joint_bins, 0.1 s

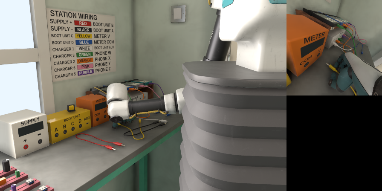R joints 4 10 77 -36 -82 119, 384 -440 -3, 23 -18 -95, -32 -94 10, 9, tips 18 30 105, 18 65 107, 6 43 74, -10 41 66, -21 39 60. Torso joints 434. Base. Camera 199 522 361, 8 -97 -23, -100 -8 0

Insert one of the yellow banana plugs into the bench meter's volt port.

128 128 128 128 128 128 14 128 133 128 128 124 128 128 128 128 128 128 128 128 128 128 128 128 128 128
